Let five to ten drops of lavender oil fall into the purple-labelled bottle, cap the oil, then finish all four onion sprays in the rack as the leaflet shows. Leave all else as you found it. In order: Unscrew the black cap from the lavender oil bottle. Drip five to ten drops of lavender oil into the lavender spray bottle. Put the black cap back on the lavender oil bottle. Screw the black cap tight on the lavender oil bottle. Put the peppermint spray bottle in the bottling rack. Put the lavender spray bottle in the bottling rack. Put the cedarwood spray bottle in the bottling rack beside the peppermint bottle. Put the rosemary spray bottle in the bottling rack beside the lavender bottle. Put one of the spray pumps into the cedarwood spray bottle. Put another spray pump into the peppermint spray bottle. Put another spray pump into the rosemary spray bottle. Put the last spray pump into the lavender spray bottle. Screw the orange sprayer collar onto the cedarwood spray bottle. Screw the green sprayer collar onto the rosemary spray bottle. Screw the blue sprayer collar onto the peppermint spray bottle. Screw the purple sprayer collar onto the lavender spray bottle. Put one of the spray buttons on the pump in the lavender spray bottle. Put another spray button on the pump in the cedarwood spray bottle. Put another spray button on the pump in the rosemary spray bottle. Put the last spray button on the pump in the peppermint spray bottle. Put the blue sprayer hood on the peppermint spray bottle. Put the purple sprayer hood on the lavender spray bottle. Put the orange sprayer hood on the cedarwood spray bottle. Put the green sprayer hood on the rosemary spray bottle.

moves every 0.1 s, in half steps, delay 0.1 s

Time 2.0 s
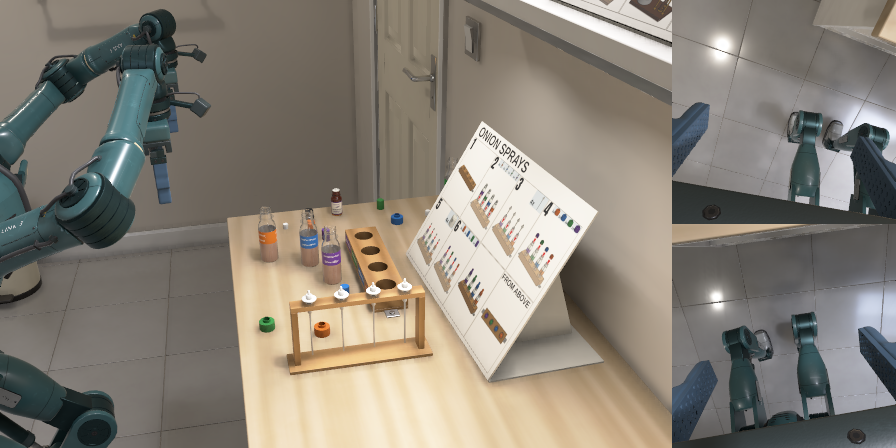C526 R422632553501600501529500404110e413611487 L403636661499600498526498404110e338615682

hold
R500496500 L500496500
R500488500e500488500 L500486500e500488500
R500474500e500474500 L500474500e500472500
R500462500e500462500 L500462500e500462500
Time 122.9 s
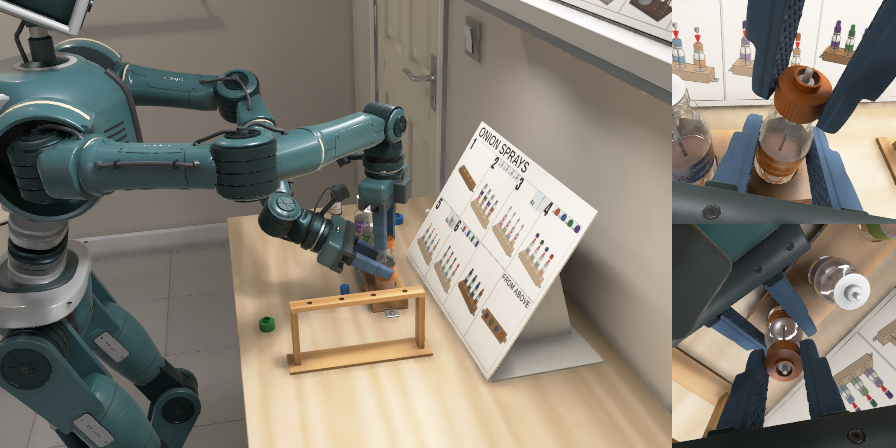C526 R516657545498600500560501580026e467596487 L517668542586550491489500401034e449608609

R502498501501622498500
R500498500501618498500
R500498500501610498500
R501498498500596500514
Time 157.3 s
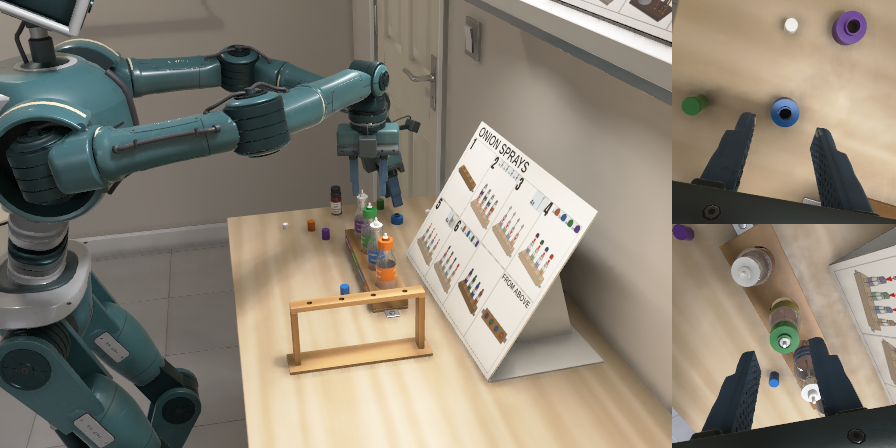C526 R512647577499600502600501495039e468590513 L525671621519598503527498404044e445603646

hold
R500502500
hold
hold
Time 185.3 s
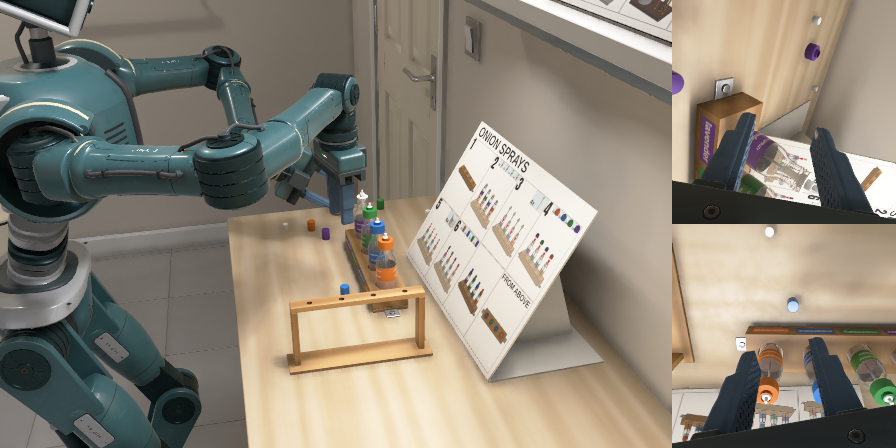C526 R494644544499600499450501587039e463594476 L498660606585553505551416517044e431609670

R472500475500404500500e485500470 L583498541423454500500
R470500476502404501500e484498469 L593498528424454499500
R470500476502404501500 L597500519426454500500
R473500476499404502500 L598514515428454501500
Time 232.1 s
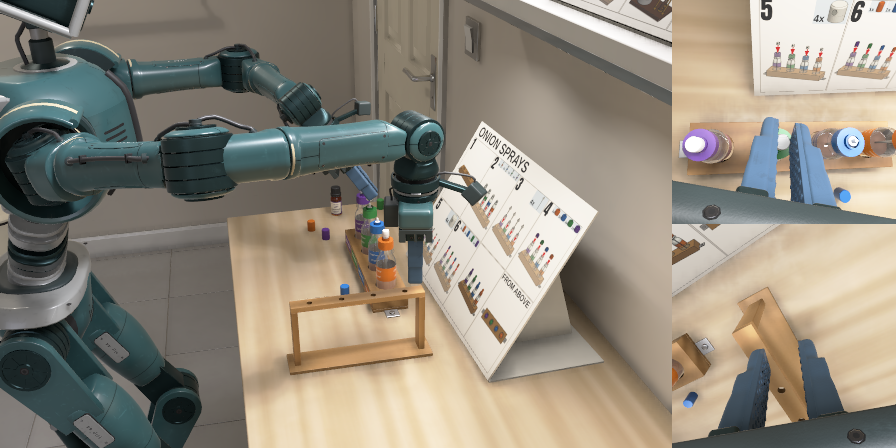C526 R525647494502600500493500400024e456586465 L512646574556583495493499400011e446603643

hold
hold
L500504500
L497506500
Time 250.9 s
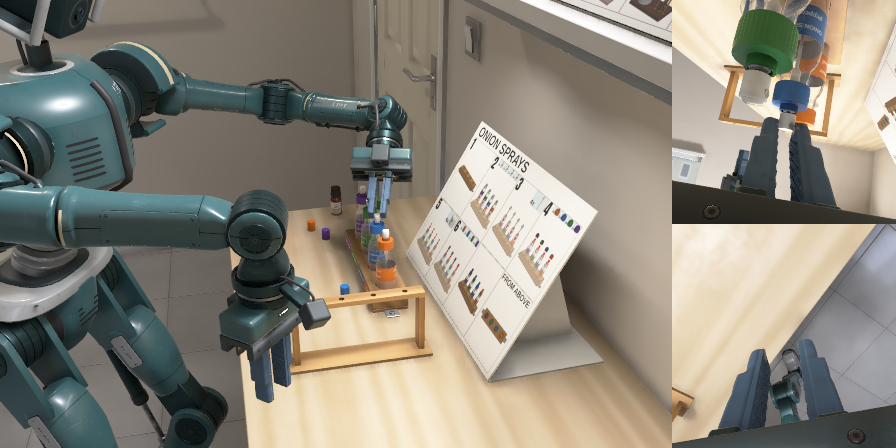C526 R476647429502600500448500415024e401586436 L514650558487558419599498483012e463624649

L500498500
L500490500502500497500
L499474502506504492500
L491470498515512484510
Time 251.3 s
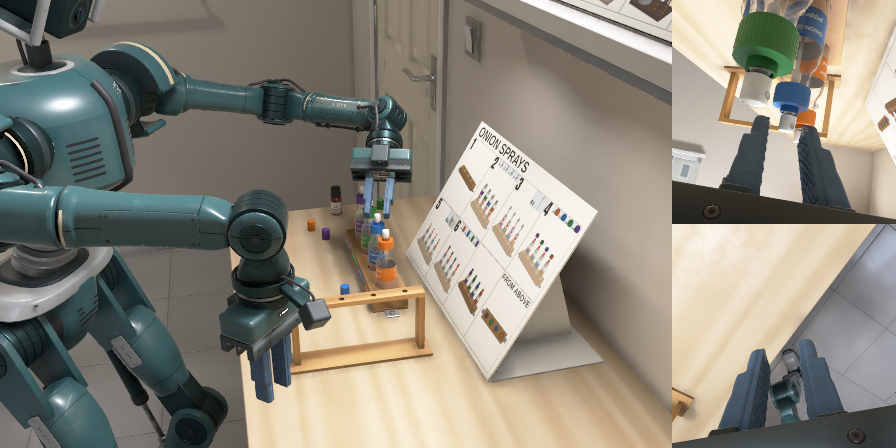C526 R476647429501600500448500415024e401586436 L514649558488558420599498483024e463624649

L479482488529522470500
L467506477542534460500
L461532469552546454500
L458552466556554455500
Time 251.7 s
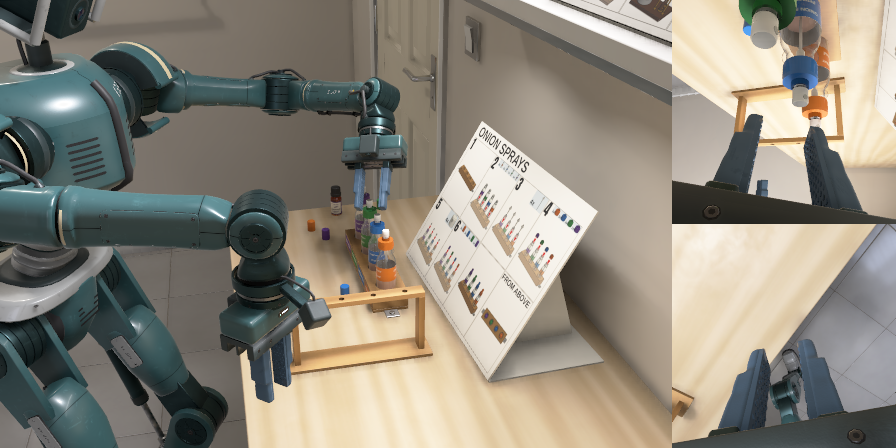C526 R476647429501600499448500415024e401586436 L509646555490578438591482462034e469616643

L458560469558558459500
L462566477559560468500
L468576485558560475500
L479576491548548485500
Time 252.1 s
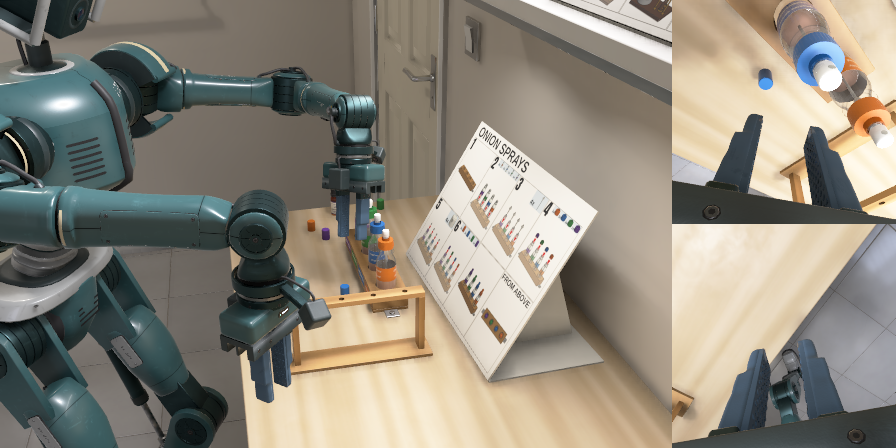C526 R476647429501600499448500415024e401586436 L501657549495596474565483426034e474613630

L489562494527526491500
L496542499510510497500
hold
L500504500500500500500
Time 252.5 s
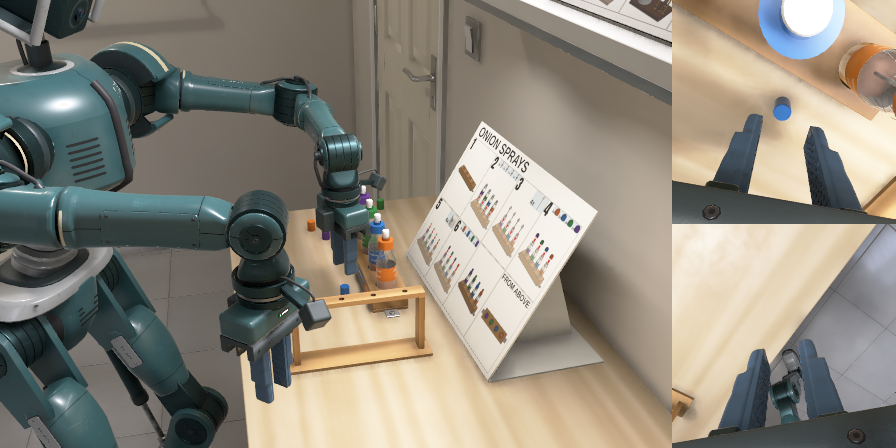C526 R476647429501600499448500415024e401586436 L498670547499600498545498411034e475615619

hold
hold
hold
hold
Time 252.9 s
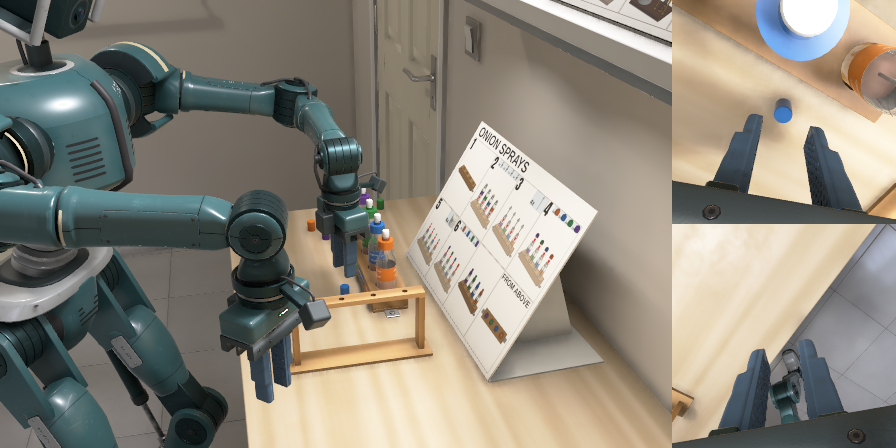C526 R476647429501600500448500415024e401586436 L498671547500600498545498411034e475615619

hold
hold
hold
L500514500
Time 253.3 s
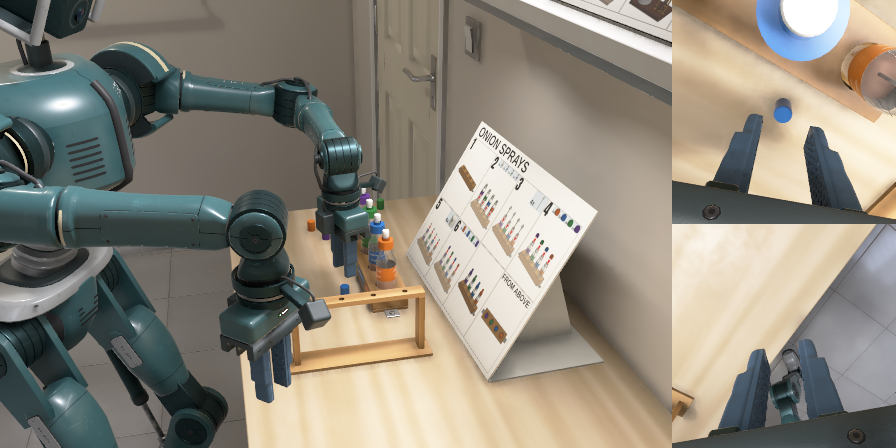C526 R476647429501600500448500415024e401586436 L498671547499600498545498411034e475615619

L500528500
L498540499
L498542499
L497538500
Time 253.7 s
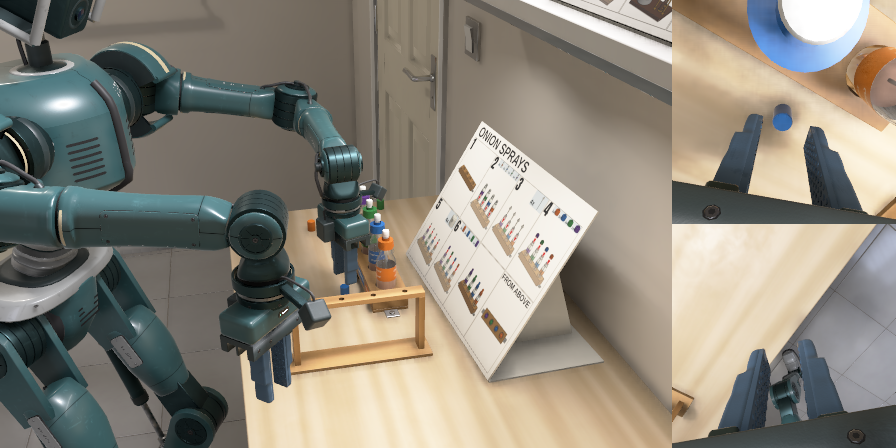C526 R476647429501600500448500415024e401586436 L498675547499600498545498411034e475617619

L499532502
L499522502
L500510500
hold
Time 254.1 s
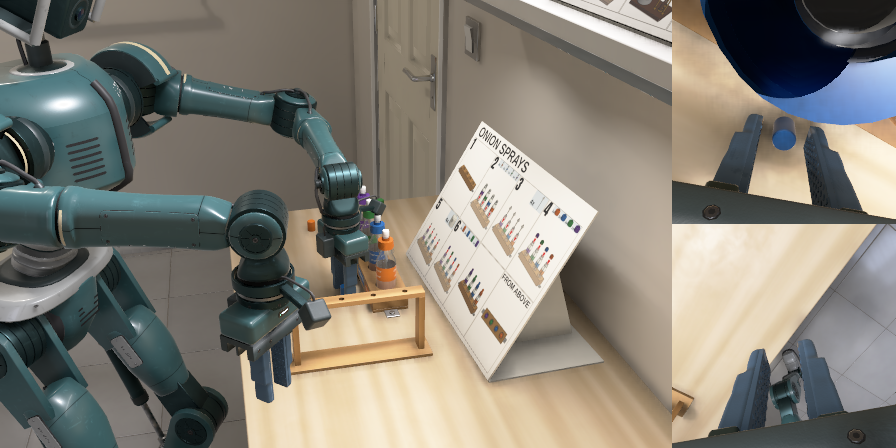C526 R476647429501600500448500415024e401586436 L498682547499600498545498411034e474621618

hold
L500500500500500500466
hold
hold
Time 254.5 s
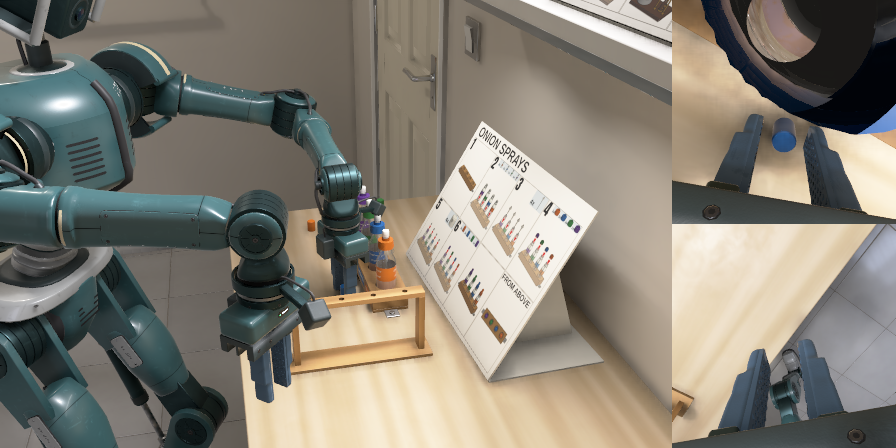C526 R476647429501600500448500415024e401586436 L498683547499600498545498411029e474621618

hold
hold
hold
hold
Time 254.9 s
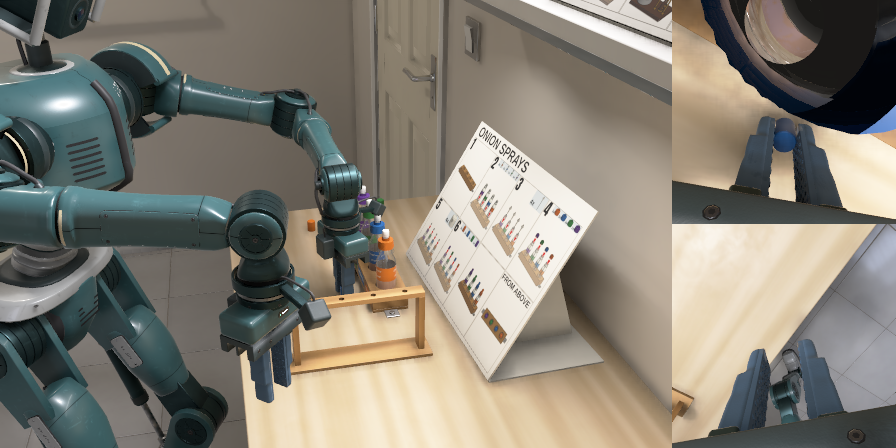C526 R476647429501600500448500415024e401586436 L498683547499600498545498411016e474621618

hold
hold
hold
hold
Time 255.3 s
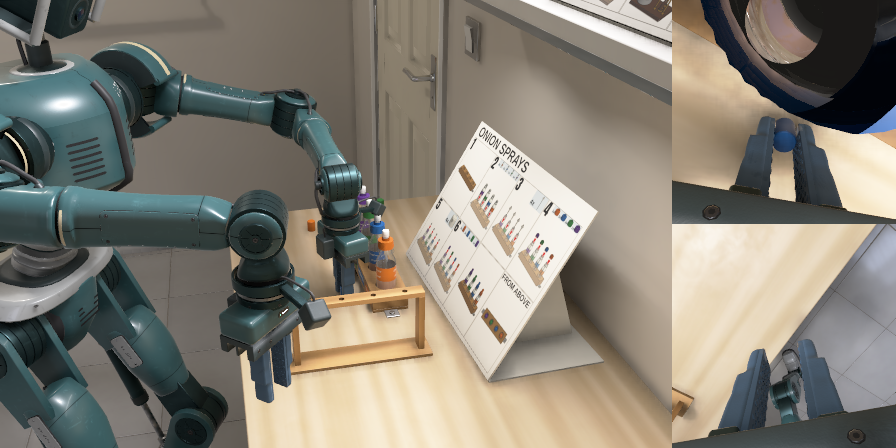C526 R476647429501600500448500415024e401586436 L498683547499600498545498411016e474621618

hold
hold
hold
hold
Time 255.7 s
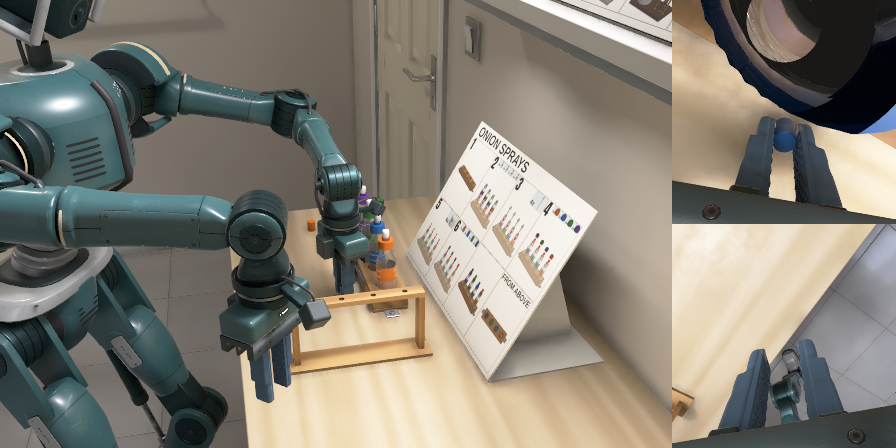C526 R476647429501600500448500415024e401586436 L498683547499600498545498411016e474621618

hold
hold
L502484501
L502464501
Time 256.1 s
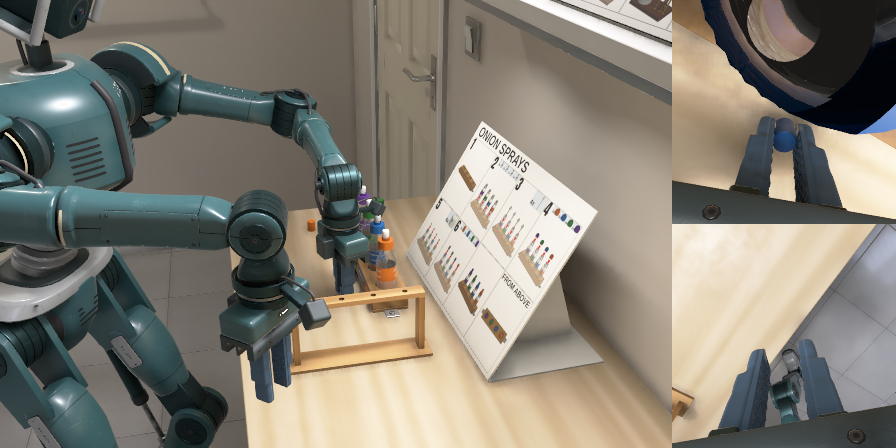C526 R476647429501600500448500415024e401586436 L498683547499600498545498411016e474621618

L499436502
L499416502
L505404504
L511402506
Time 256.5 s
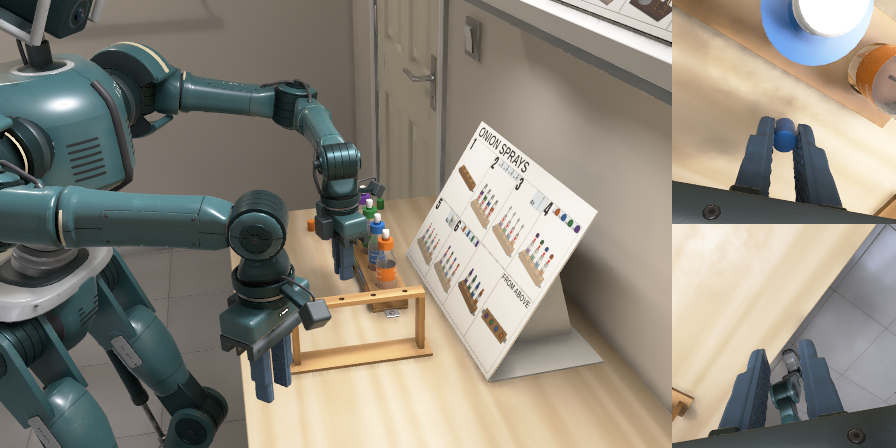C526 R476647429501600500448500415024e401586436 L498671547500600498545498411016e475615620

L522406515
L535414523
L546426532
L554440535
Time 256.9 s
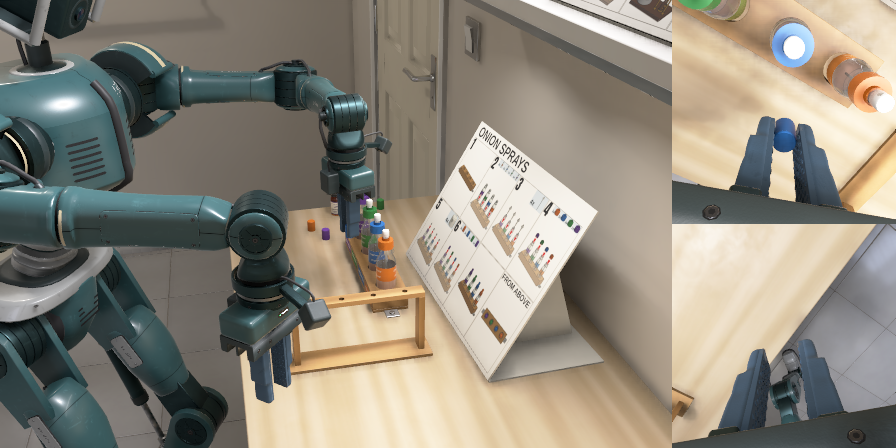C526 R476647429501600500448500415024e401586436 L502651550500600498545498411016e476606621

L549462534
L542484528
L525508517
L511522509
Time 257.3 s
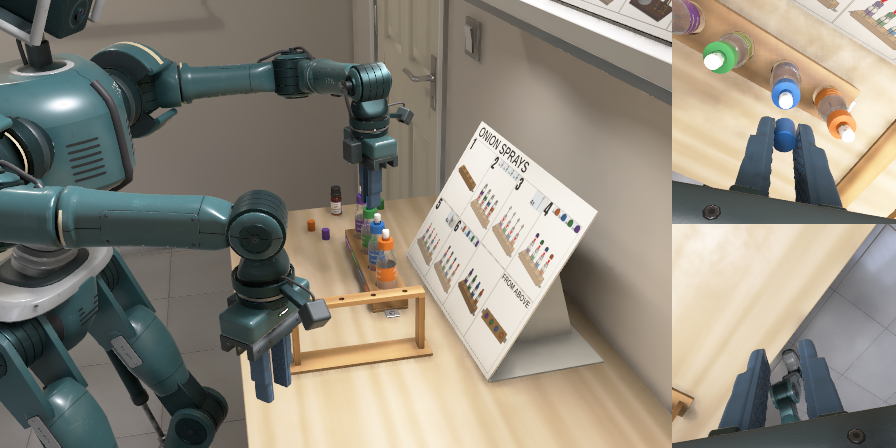C526 R476647429501600499448500415024e401586436 L512642557499600498545498411016e476602622

L503522502
L500510500
hold
hold
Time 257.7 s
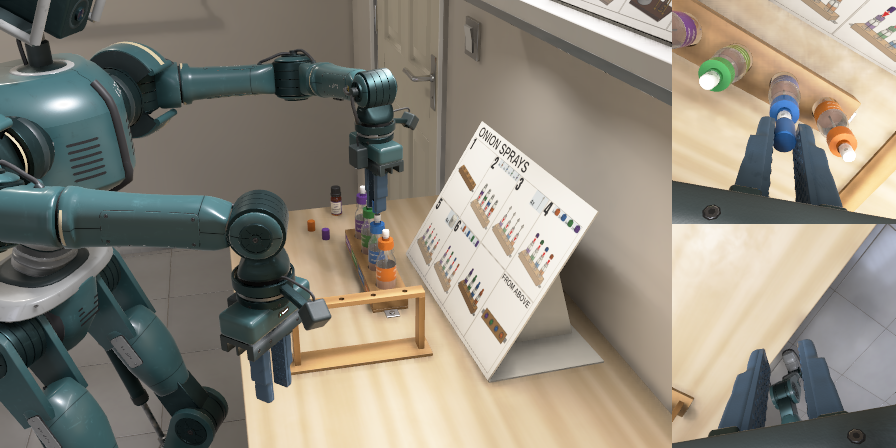C526 R476647429501600500448500415024e401586436 L514646558499600498545498411016e476603623

hold
hold
hold
hold
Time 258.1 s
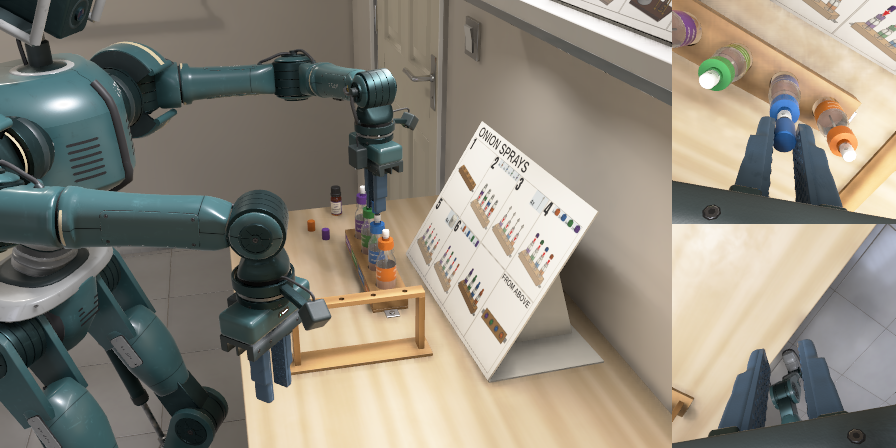C526 R476647429501600500448500415024e401586436 L514646558499600498545498411016e476603623

hold
L500502500
L501506498
L501510498
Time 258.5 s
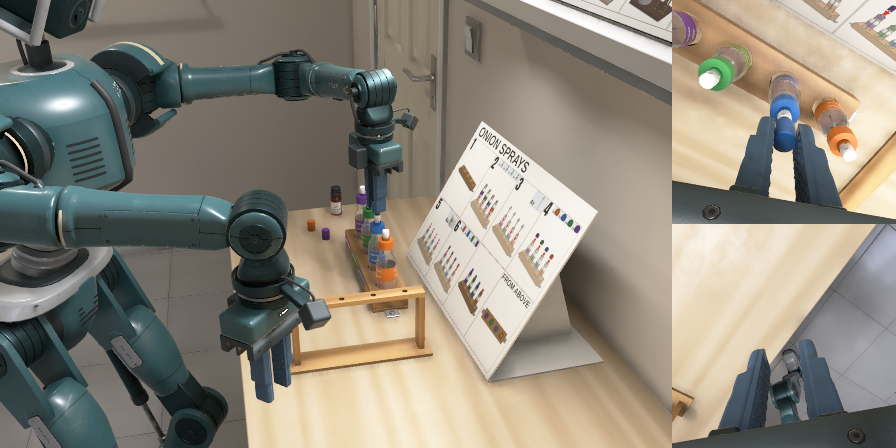C526 R476647429501600500448500415024e401586436 L514646558499600498545498411016e476603623

L500510500
L499510502
L499510502
L500510500
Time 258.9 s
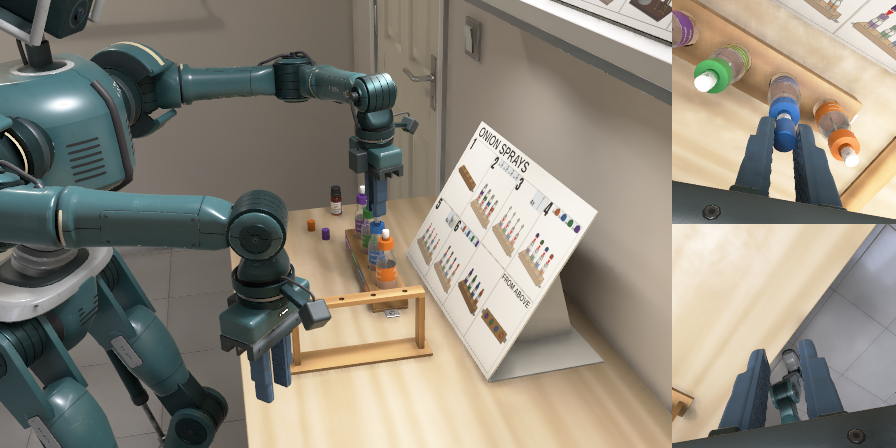C526 R476647429501600500448500415024e401586436 L514648558499600498545498411016e476604623

L500510500
L500510500
L500510500
L502510501
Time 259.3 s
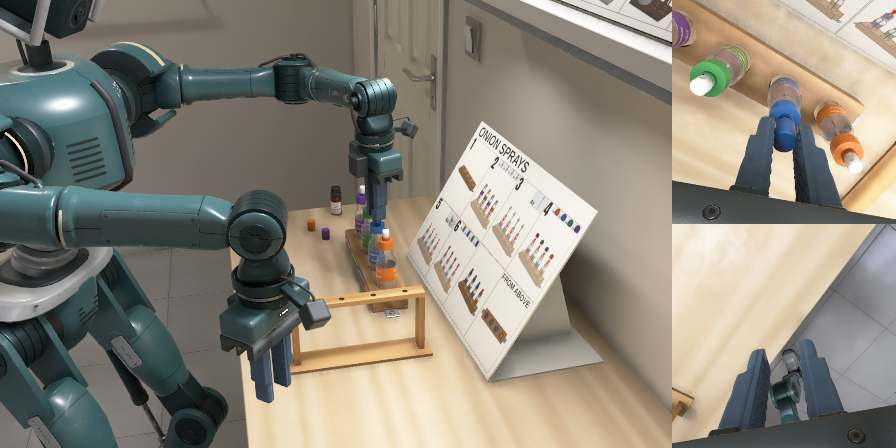C526 R476647429501600500448500415024e401586436 L514650558499600498545498411016e476605623

L503512500
L501512498
L500512497
L498514499
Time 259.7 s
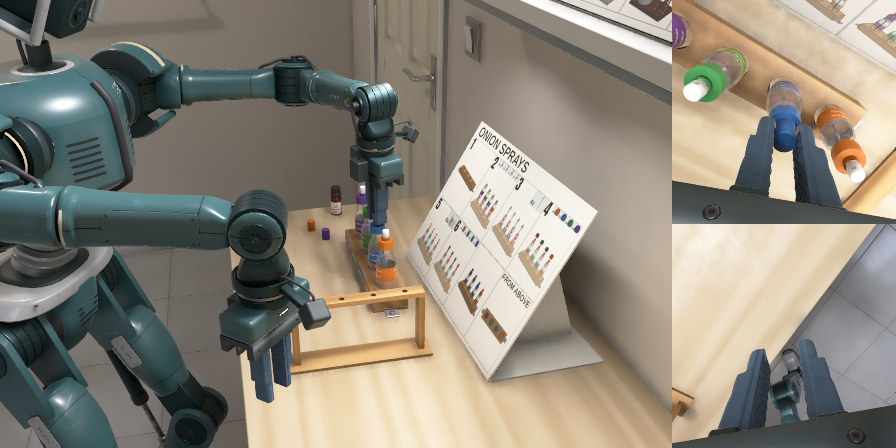C526 R476647429502600499448500415024e401586436 L514652558499600498545498411016e476606623

L500500500
hold
hold
hold
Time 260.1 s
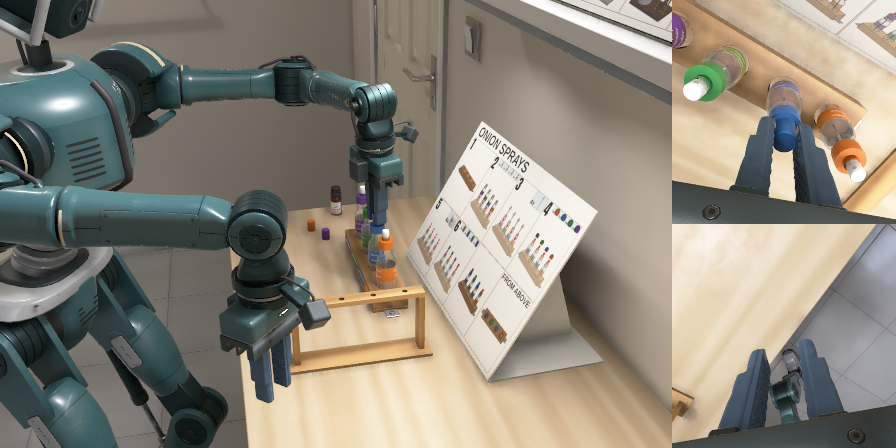C526 R476647429501600500448500415024e401586436 L514652558499600498545498411016e476606623

hold
hold
hold
hold
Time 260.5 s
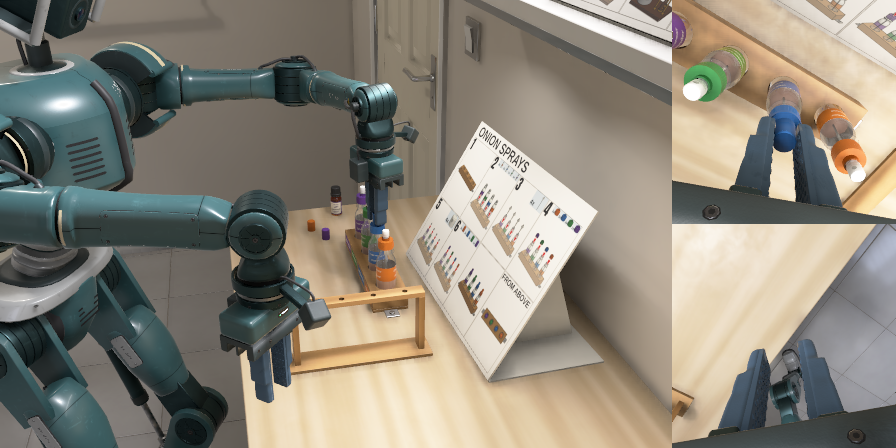C526 R476647429501600500448500415024e401586436 L514652558499600498545498411016e476606623

L500500500500500500515
L500500500500500500513
hold
hold
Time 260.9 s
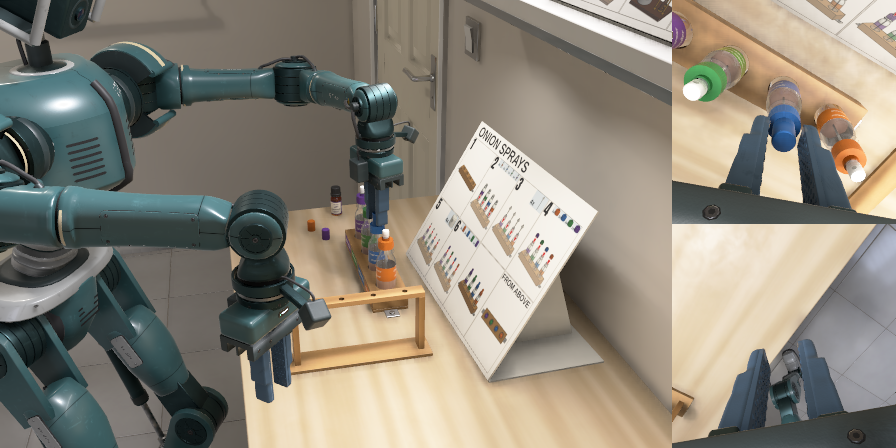C526 R476647429501600500448500415024e401586436 L514652558499600498545498411028e476606623

L500498500
L500482500
L498464503500502500505
L491452518500504500500
